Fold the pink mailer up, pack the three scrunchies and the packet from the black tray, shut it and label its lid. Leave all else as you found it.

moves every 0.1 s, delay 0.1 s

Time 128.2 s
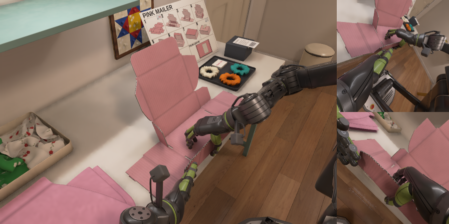C540 R521645382494600502409494540057t515513625i521584625m504585625r488578622l472580609e596611430 L522626331596526512522458412030t555396575i527357597m505347602r482355597l460377585e505574241

L490499511500502500500
L488498512499502500500
L488498512499503500500
L489498513499503500500
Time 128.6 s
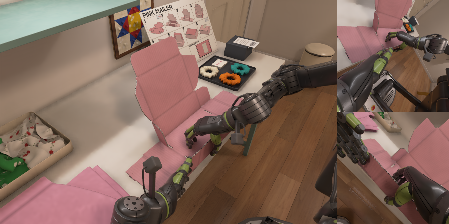C540 R521645382494600502409494540057t515513625i521584625m504585625r488578622l472580609e596611430 L518626336596526509520457412029t555396575i527357597m505347602r482355597l460377585e504581244

L490497515499504500500
L491497516499505500500
Rr500505500l500505500 L492497517499506500500i501499499
Rr500500499l500500499 L493497518500508500500
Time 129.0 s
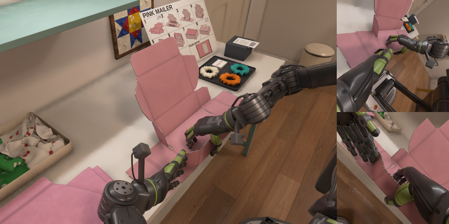C540 R521645382494600502409494540057t515513625i520584625m504585625r488578622l472580609e596611430 L514626341597526504515456412029t555396575i526357598m504347602r482355597l460377585e501589251

Rr500499500l500499500 L494497518500509500500i502498498
L497498518499509500500
L500499519499510500500
L503499517499510500500
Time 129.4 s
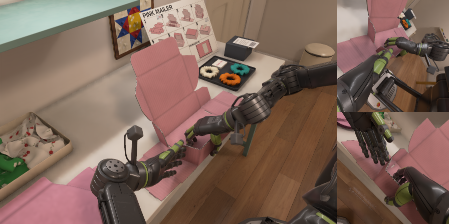C540 R521645382494600502409494540057t515513625i521584625m504585625r488579621l472581609e596611430 L511625347596525492505455411029t555396575i526357597m505347602r482355597l460377585e497597263

L505499513499508500500i501499499
L504499508500505500500
L503499503500503500500i501499499
Li501499498
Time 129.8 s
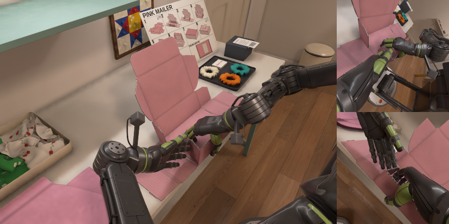C540 R521645382494600502409494540057t515513625i521584625m504585625r488579622l472581609e596611429 L512625354595524479493454412030t555396575i527355596m505347602r482355597l460377585e495600273

L502500501
hold
L500500498501498500500i501501502
L497500493501494500500
